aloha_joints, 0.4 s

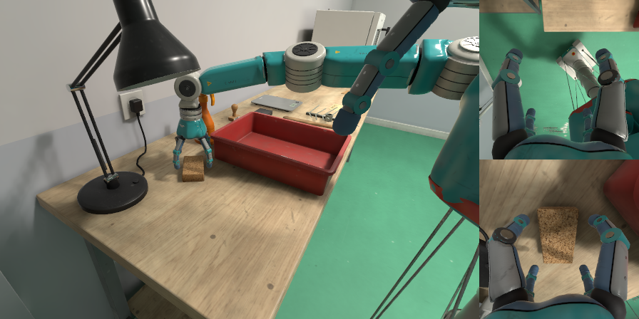R joints 74 53 -89 29 -72 77 39, 576 -532 54, 0 0 -100, -64 77 0, 111, tips 0 -63 123, 62 0 123, 0 62 123, -63 0 123. L joints 120 24 -76 70 -62 98 -16, 418 -28 362, 0 0 -100, 0 -100 0, 126, tips 0 73 123, 73 0 123, 0 -73 123, -73 0 123. Torso joints 472. Camera 610 114 422, -23 -83 -50, -97 24 5
[2.086, 0.422, -1.318, 1.222, -1.079, 1.719, -0.285, 1.00, 0.000, 0.073, 0.123, 0.073, 0.000, 0.123, 0.000, -0.073, 0.123, -0.073, 0.000, 0.123, 1.297, 0.922, -1.554, 0.509, -1.250, 1.339, 0.684, 0.88, 0.000, -0.063, 0.123, 0.062, 0.000, 0.123, 0.000, 0.062, 0.123, -0.063, 0.000, 0.123, 0.472]

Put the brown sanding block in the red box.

[2.086, 0.421, -1.318, 1.223, -1.079, 1.719, -0.284, 1.00, 0.000, 0.073, 0.123, 0.073, 0.000, 0.123, 0.000, -0.073, 0.123, -0.073, 0.000, 0.123, 1.248, 0.834, -1.542, 0.369, -1.240, 1.312, 0.618, 0.88, 0.000, -0.063, 0.123, 0.062, 0.000, 0.123, 0.000, 0.062, 0.123, -0.062, 0.000, 0.123, 0.472]
